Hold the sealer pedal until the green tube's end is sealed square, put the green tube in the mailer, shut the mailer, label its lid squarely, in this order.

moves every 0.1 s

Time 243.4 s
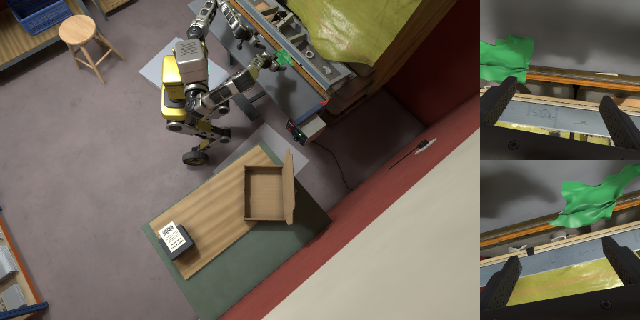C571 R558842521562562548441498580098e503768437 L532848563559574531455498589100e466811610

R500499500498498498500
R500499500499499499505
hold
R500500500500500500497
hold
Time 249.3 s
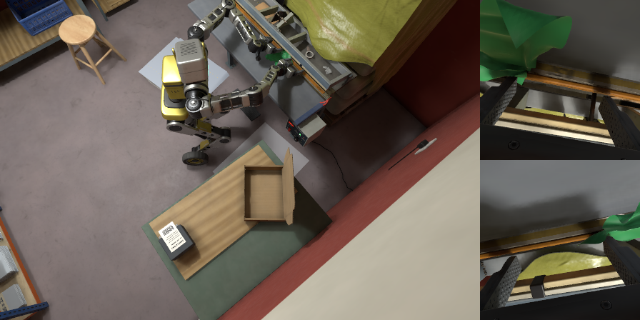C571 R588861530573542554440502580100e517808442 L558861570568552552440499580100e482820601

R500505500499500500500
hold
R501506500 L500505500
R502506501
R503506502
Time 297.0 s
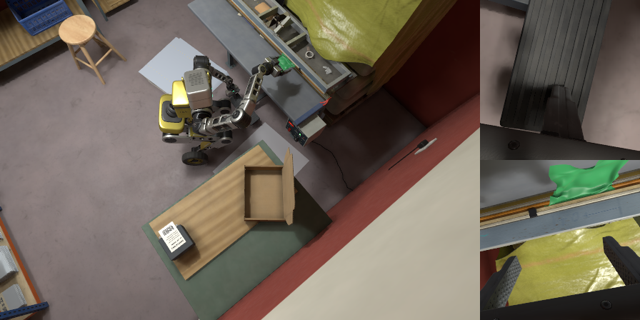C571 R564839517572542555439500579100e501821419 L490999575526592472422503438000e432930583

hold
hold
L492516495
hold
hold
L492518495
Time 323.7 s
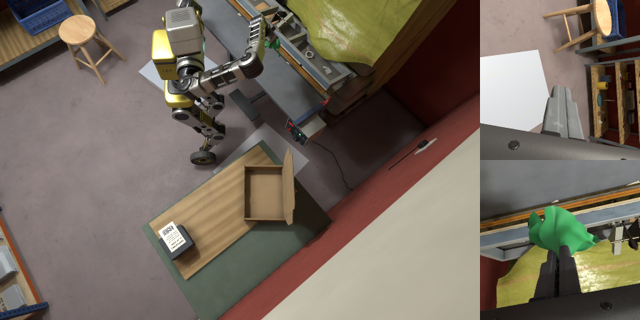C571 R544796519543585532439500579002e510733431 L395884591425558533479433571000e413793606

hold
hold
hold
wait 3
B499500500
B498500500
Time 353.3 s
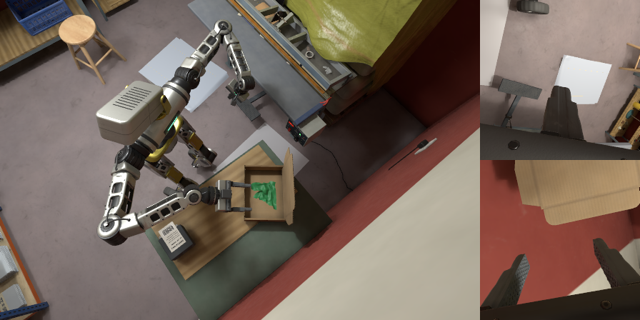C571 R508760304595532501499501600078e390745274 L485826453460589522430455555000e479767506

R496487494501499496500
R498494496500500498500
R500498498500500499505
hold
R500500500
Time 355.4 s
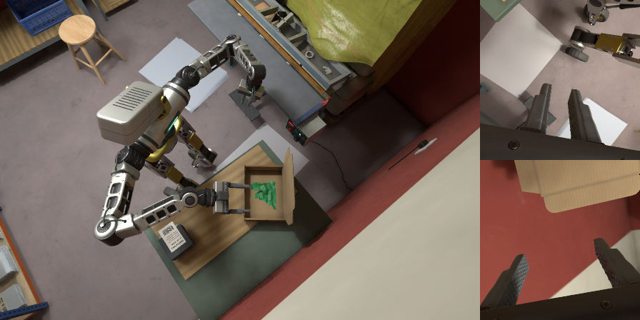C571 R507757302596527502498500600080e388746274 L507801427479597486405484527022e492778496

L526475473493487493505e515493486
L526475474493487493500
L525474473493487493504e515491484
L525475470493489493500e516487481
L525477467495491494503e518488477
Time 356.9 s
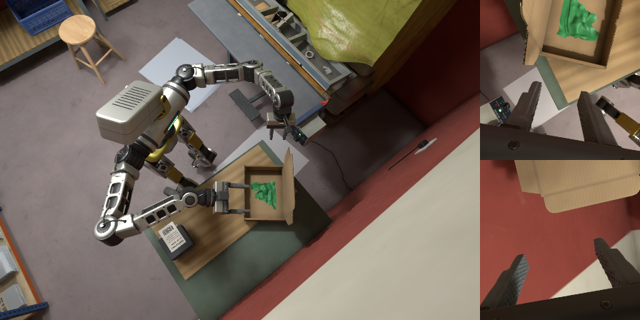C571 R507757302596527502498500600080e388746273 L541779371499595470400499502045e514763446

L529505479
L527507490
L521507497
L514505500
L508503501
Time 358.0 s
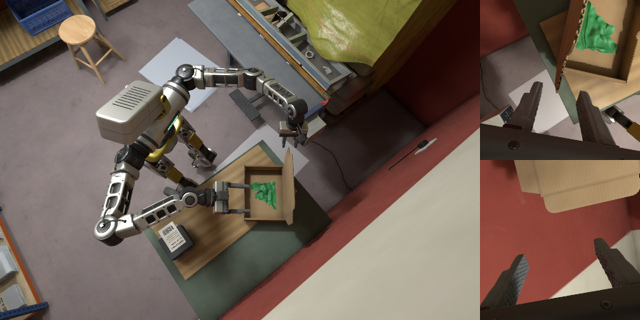C571 R507757302596527502498500600080e388746273 L553786365500595469400500502042e514763436

L502522492
L501521493500500500497
L501519493
L500517494500500500497
L499514495
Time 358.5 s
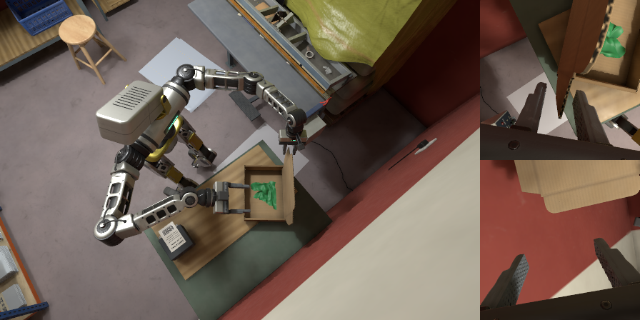C571 R507757302596527502498500600080e388746273 L553797361499595469400500502033e514768434

L499510497500500500497
L499507498
L499504500500500500497
hold
L500499500500500500497
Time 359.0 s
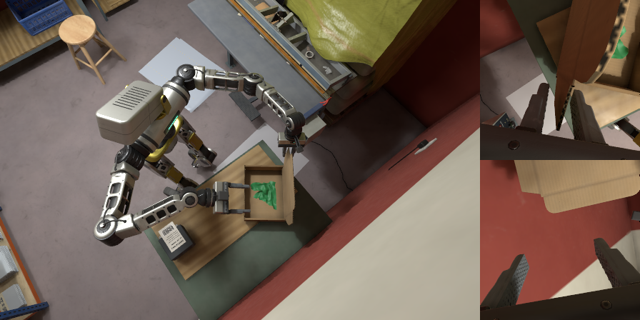C571 R507757302596527502498500600080e388746273 L553801361499595469400500502027e514769434

hold
L500500500500500500497
hold
L500500500500500500497
hold
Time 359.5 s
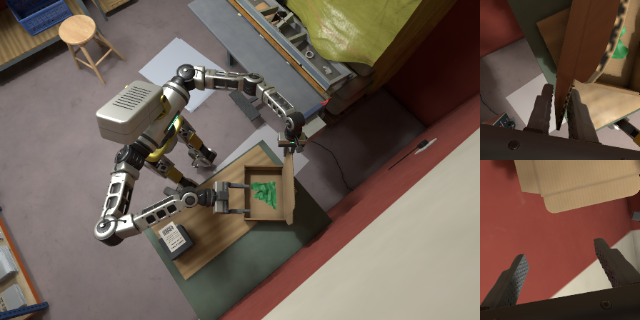C571 R507757302596527502498500600080e388746273 L553801361499595469400500502018e514769434

L500500500500500500497
hold
L500500500500500500497
hold
L500500500500500500497
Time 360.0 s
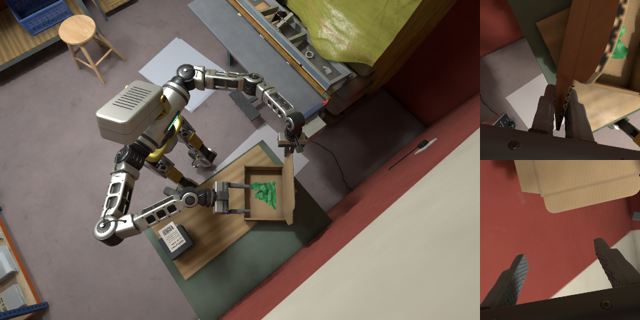C571 R507757302596527502498500600080e388746273 L553801360499595469400500502012e514769434

hold
L500500500500500500497
hold
L500500500500500500497
hold
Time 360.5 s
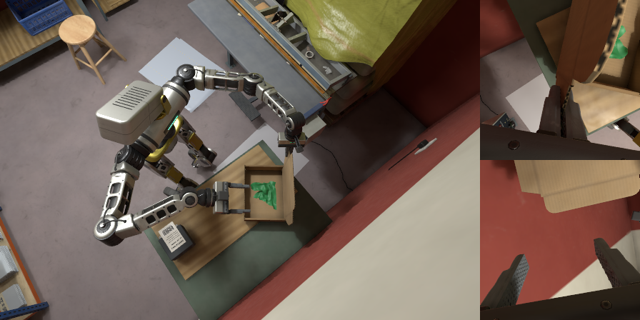C571 R507757302596527502498500600080e388746273 L553800361499595469400500502002e514769434

hold
L500500500500500500506
hold
hold
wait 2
R501502499498498501503 L500500500500500499500
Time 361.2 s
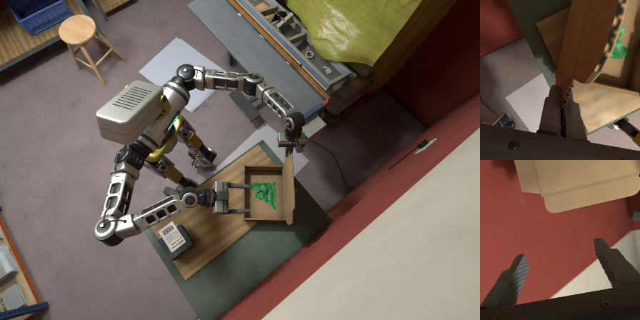C571 R507757302596527502498500600080e388746273 L553800361499595469400500502002e514769434

R502503497496496502496 L499500500500500498500
R504504495494494503500 L498500500499500497500
R504505494492492504497 L497500500499500497500
R504506493490490504500 L496501501499500496500
R505506492489489505497 L495501501500500495500
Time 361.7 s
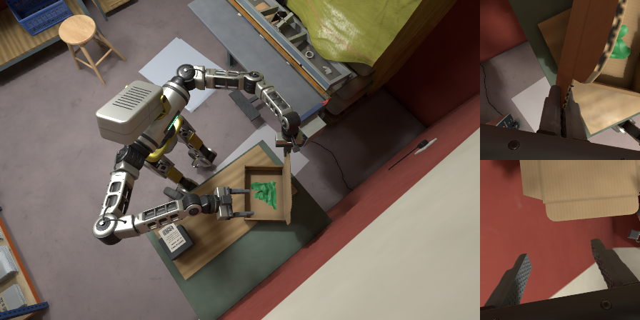C571 R509760299593535511483514598070e388743274 L551801361505595469400506502002e514770437

R505506492489489505500 L495501501500500495500
R505506493489489505496 L495501500500500496500
R505507493488488505500 L495501500500500496500
R505507492488488505497 L495502499500500495500
R505507492489488505500 L495501500500500495500
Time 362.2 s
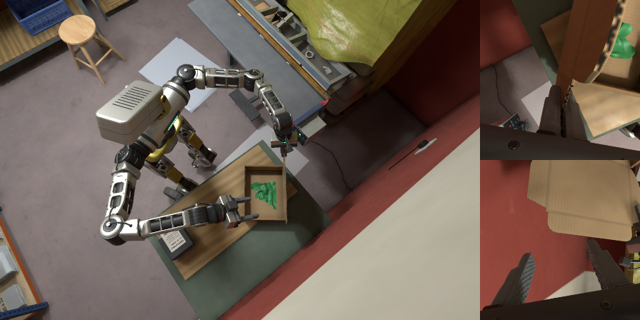C571 R511763295587546521464529589063e393745274 L549801361513594469401514502002e515771441

R505507492489489505497 L495501500499500496500
R505507492488489505500 L496502500499500496500
R505506492488488504497 L496502500500500495500
R505506492489488504500 L495502499500500495500
R505507492489489505497 L495502499500500495500
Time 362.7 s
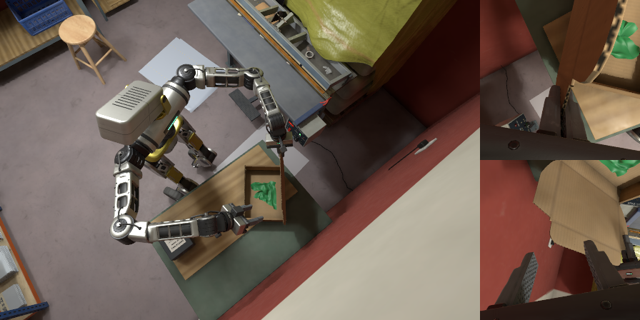C571 R514767291576559528441542569054e401747274 L546801361521593469403523501002e515772443

R506508492489489505500 L495502499500500495500
R507510492489489505500 L495502500500501495500
R510513494489489505500 L495502500500501495500
R513515496488489505496 L494503499500500495500
R514516498488489505500 L494503500499500495500
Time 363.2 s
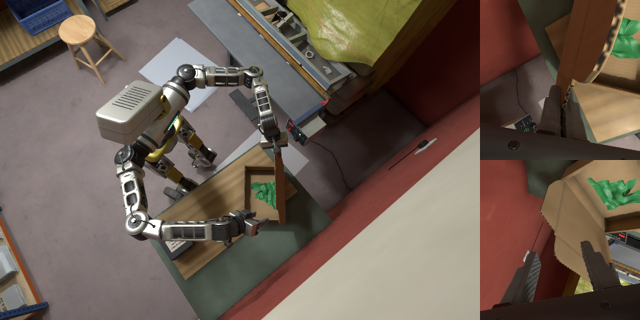C571 R519772288565571529426548548050e412747278 L543802361529591469405531501002e514773446

R513517499489489505500 L495503500500500495500
R512519499489489505500 L495503500500500496500
R513519499489489505497 L496503500500500496500
R514519498488489505507 L496503501500500496500
R514518498489490505500 L496503501500501496500
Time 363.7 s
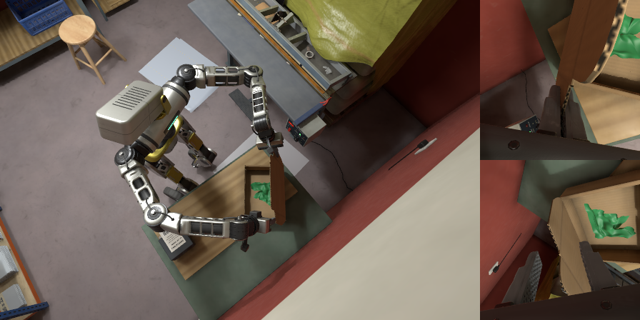C571 R526783287550583525414547518047e427748285 L540803361537587468408539501002e514774447

R511517498490491504500 L496503501500501496500
R509513498491492503500 L496503500500500496500
R506509498494494502500 L496502500
R504506499496496502503 L498501500501500499500
R503503500
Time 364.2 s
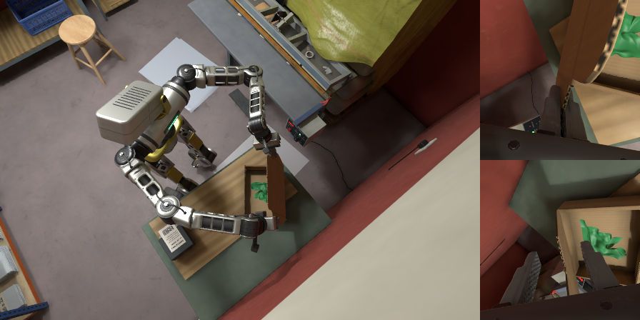C571 R530788286543588520410544502050e436750291 L539804361541586468410544501002e514774448

R501501500499500500495
R500500500500500500500
hold
hold
hold
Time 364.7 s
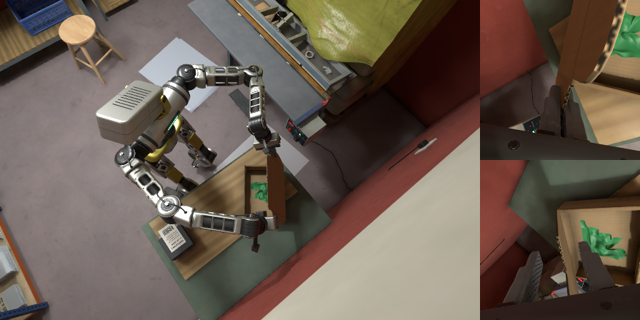C571 R530789286543588520410544502045e437750292 L539804361541586468410543501002e514774448

R503507503500500500497
R507513506
R509518506500500500497
R509519505
R509519504500500500497
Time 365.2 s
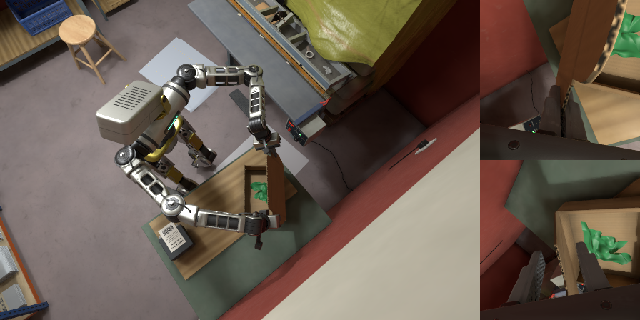C571 R534796289543588520410544502036e440753293 L539804361541586469410543501002e514774448

R509518504
R508516503500500499497
R507513503
R505509502500500500497
R503506502
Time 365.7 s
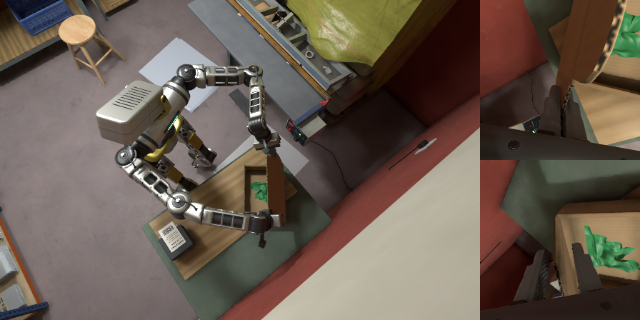C571 R537803290543588520410544502030e443758296 L539804361541586468410543501002e514774448

R501503501500500500497
hold
R500500499500500500497
hold
R500500501500500500497
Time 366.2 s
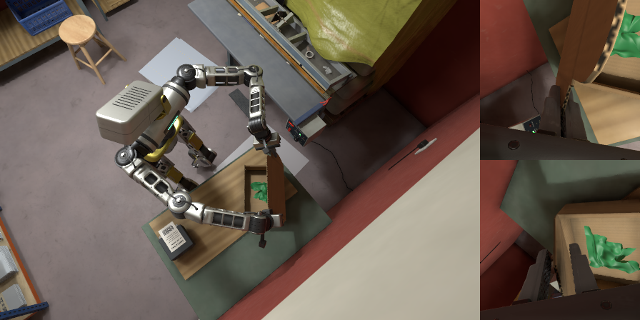C571 R538804290543588521410544502021e444758297 L539804361541586469410543501002e514774448

hold
R500500499500500500497
hold
R500500500500500500497
hold
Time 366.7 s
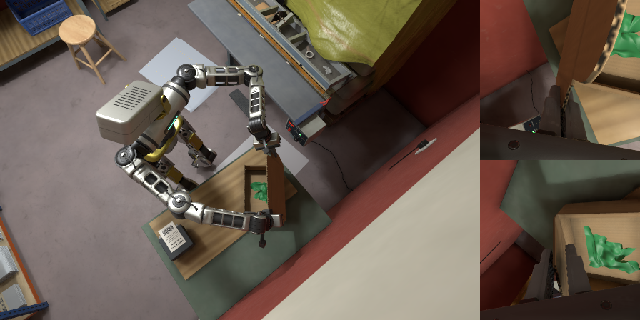C571 R538804290543588520410544502015e444758297 L539804361541586469410543501002e514774448

R500500500500500500497
hold
R500500501500500500497
R500500500
R500500499500500500497
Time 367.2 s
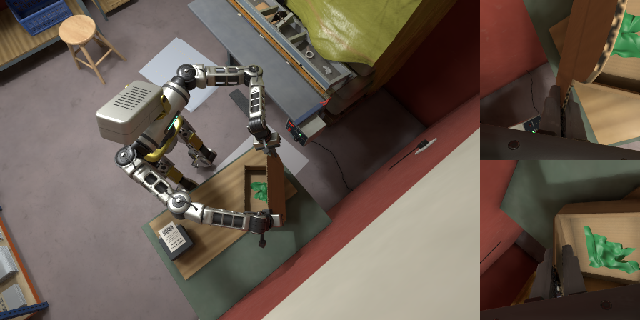C571 R538804290544588520410544502002e444758297 L539804361541586468410544501002e514774448

hold
hold
hold
R500500500500500500497
hold
hold
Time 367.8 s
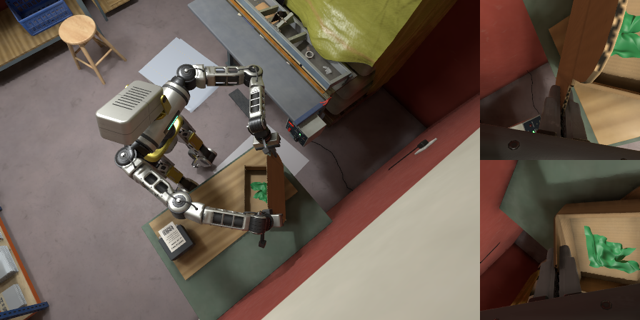C571 R537804290543588520410544502002e444758297 L539804361541586468410544501002e514774448

R501501499503507501506 L500501500496493500500e500499502
R501501498506514501500 L500501499493486501500
R500502498507517502500 L500501499492484502500
R499502499507518502500 L500501499492484502500
R499501500507518502500e494493495 L500501499492483502500
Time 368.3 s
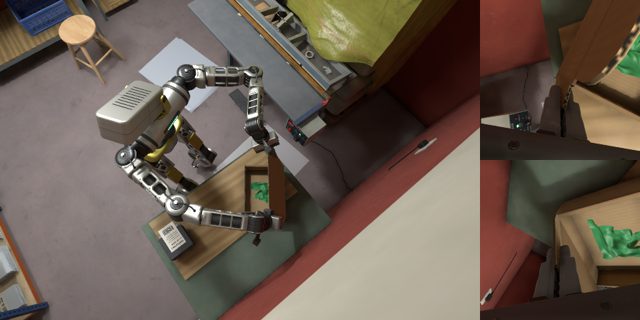C571 R537804290546586519413540529002e442758295 L538804361547583469412540474002e514775447

R499501500507518503500 L501500499492482503500
R500500500507517503500 L502500499492483503500
R500501500506516503500 L501500499493484503500
R500501500506516503500 L500500499493484502500
R500501500506516503500 L500500498494484502506
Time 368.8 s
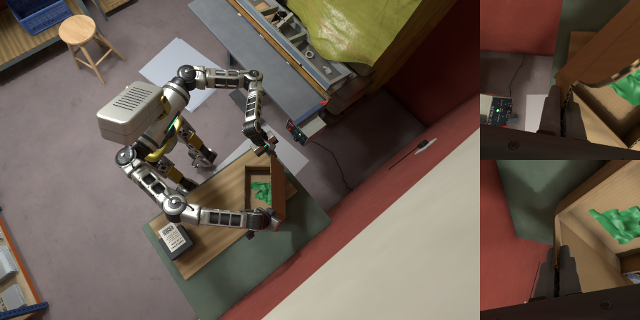C571 R537804291548586517425530558002e440755294 L538804360551582473423530444002e514777444

R500501501506516503500 L500500498494484502500
R500501501505516503506 L500500498494485503500
R500501501505516503500 L501499498494485503500
R500501501505515503500 L501499498495485502500
R500501501503509502500 L501500499497490501500
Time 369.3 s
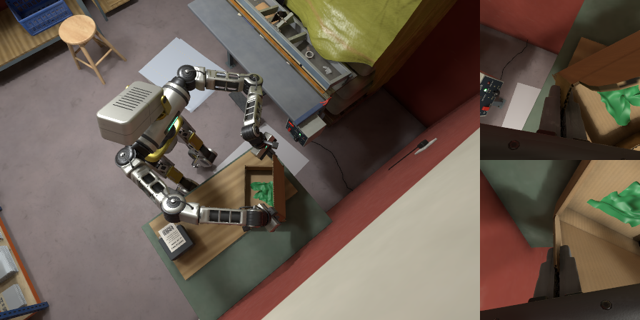C571 R537804292548587513442521579002e439753293 L539803359554582479439521423002e514779439

hold
R500501500500501501500
hold
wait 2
R498501501502507501500 L500500499498493501500
R497501502504513502500 L499500498495486502500
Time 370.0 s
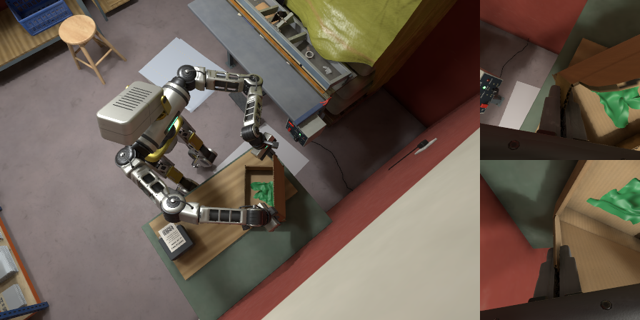C571 R537804292548587511446519582002e439752293 L539804359554581480443519420002e514779438

R498501503505515503500 L499500498495483502500
R499501503505516502500 L500500497495484502500e499498488
R499501504505516501500 L500500497495484501500e499494489
R499502504505516501500 L499501497495484500500e500490490
R499502504505515500500 L498501497495484499500e500488490
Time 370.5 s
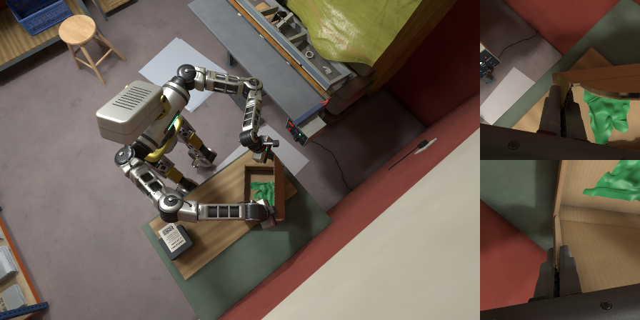C571 R536804293549587505472510595002e438748293 L538804357557581489469509405002e513777433

R498502504505515499500 L497501497495484498500e500488490
R498502504505516499500 L497501497495485498500e499489490
R498502504505516498500 L497501498495485498500e499490490
R498503504505514497500 L497502498495485497500e499489491
R496504504505513496500e493496497 L496503497495486495500e499490489
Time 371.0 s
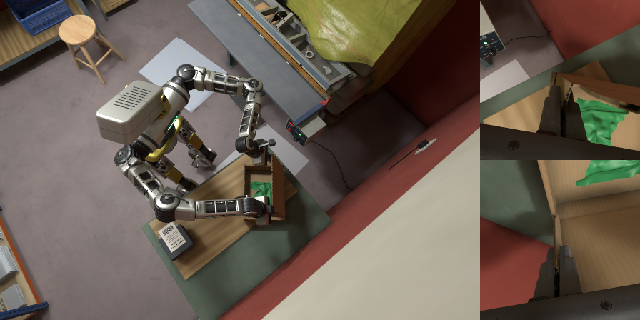C571 R535804295553585499497502600002e435743293 L537804356562579497494501400002e513771428

R495505503505511495500e491498493 L495503497496489495500e498489490
R494506503504509495500e490500492 L495503498497491494500e498490491
R496505503502505497500 L496502498498495496500
hold
hold
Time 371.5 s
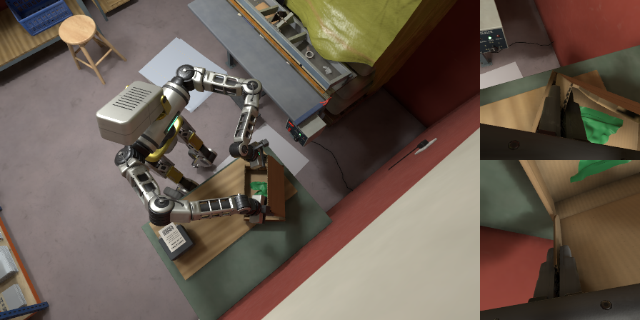C571 R533806296560580496513495599002e431743290 L535805355568573503510494401002e512768425

R496506502501501497500e495502495 L496502498500500497500e499497496
R493509503501501493500 L492505497500499493500e498495492
R491511503501500491500e486504488 L489507497500500490500e497493491
R490511504500500491500e485510486 L489507497500501490500e497491490
R490512504500500490500e484516484 L489508497500501490500e496490488
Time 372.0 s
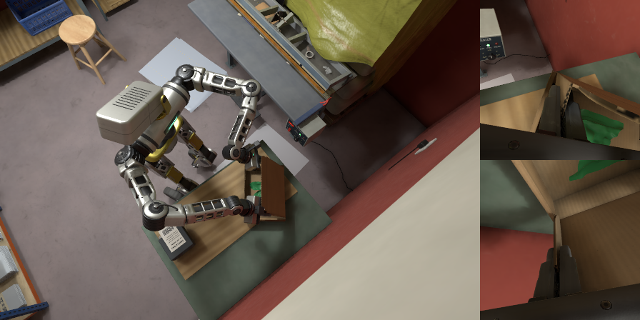C571 R530808296571570495514493599002e425744285 L531808355578563503510492401002e512765421

R490513505500499490500e484523483 L490509497500501490500e495490486
R490513505499498490500e483531482 L490510498501502489500e494491484
R491513505499497490500 L491511498501502489500e493492483
R491514504499497490500 L491511497502502489500e491493479
R491514504498497490500 L491510497502502490500e490494479
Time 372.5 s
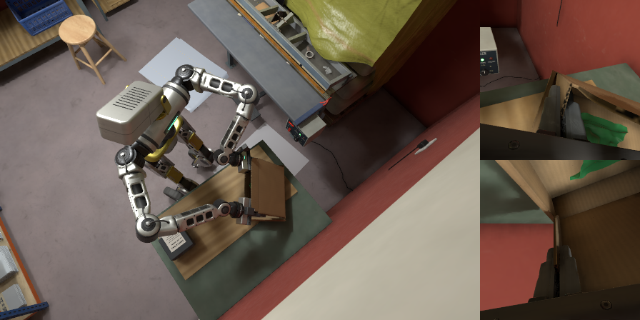C571 R526813296583555495512491599003e414761276 L527813356589546502507491401002e508761413

R492513505497496491500 L492510497503503490500e489494479
R493512506497495491500e483540495 L492510498504504490500e488495478
R495511506497495492500e481549499 L494509498504504492500e488495480
R496510506496496494500e481555504 L496507498504503493500
R497508504497497496500e486541505 L497505497503502496500
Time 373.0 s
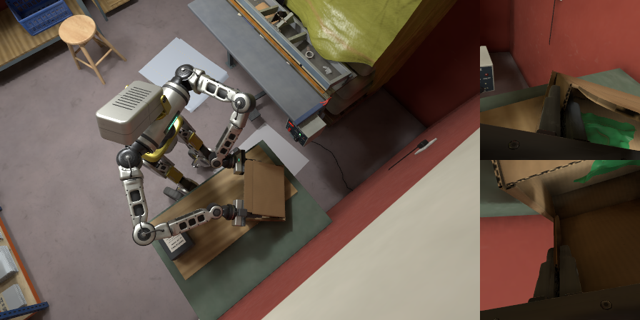C571 R522819296593538497506495600002e404784274 L524818356596528500501496400002e503759403

R498505504
hold
L499500497501501501500
L499500497501501501514
L499500497501501501509
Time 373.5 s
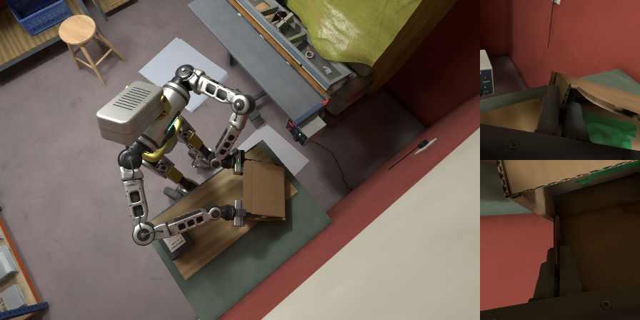C571 R522819296593536497504496600002e403789275 L523818356597526499500496400017e502759402

hold
hold
hold
L499501498
L498501498500500500503
L496501498501501500500
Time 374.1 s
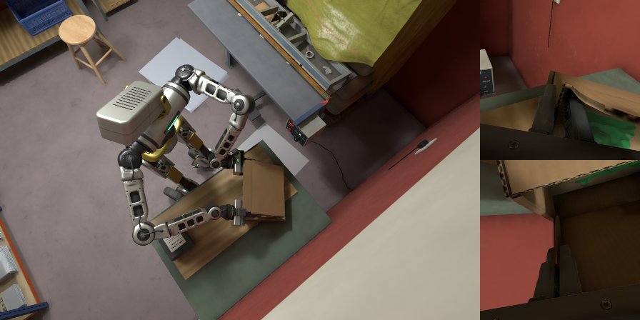C571 R521819296593536497504497600002e403789275 L523819356597526500500497400012e502759402

L494500498502502500505
L488498499502502500500
L481495500e493493491
L476493499e488488486
L473492499499500500503e486486484
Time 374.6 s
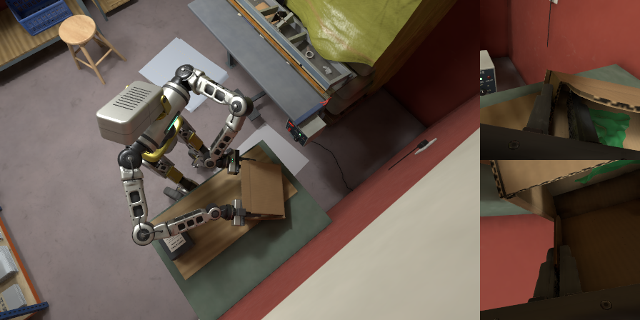C571 R521819297593536500502495600003e402788274 L516817356597526498499499400019e499757399

R500503499498501501506 L475494503497500502500
R501503498498502501500 L480495507494501505500
L488499513491502508503
L495501516488503510506e514492524
L499502518486504511500
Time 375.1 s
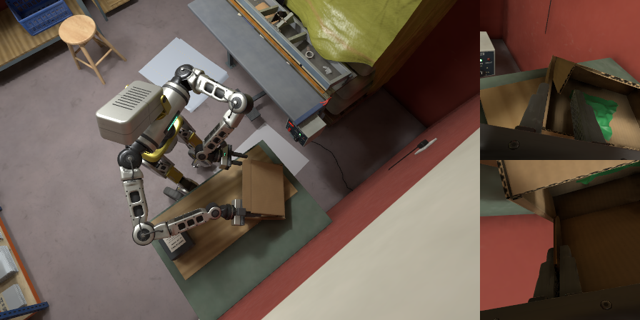C571 R521819297593536498503497600003e403789275 L507815360593535491496485401028e501753402

L500502519486504511504
L501502517486504511500
L502503512486504511503
L503503508486504511500
L503503505487504511504
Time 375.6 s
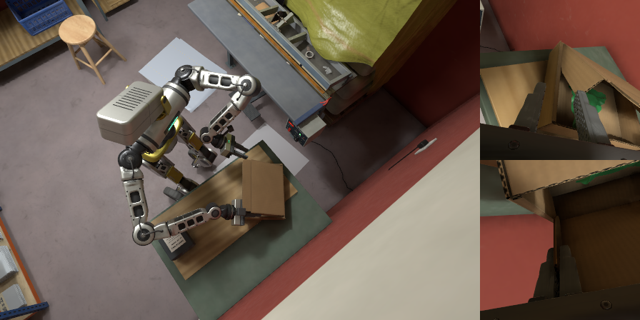C571 R521819297593536498503497600002e403789275 L507816368584548475495461408035e509751421

L503502504487504511500e513509544
L504501504486504511504e511517549
L504501504486504511500e508521553
L503501504486504511504e503522553
L503501504486504511500e499522553
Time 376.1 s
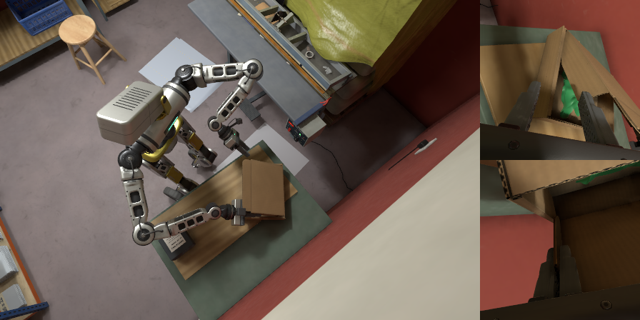C571 R521819297593536498503497600002e403789275 L509817370569556454500437423047e514760447

L503501503486504511504e495522551
Re501498500 L499501500488504510500e492531543
L498500498492504507500e489543535
L502499501495502505500e485548530
L502499501495502504500e482549525
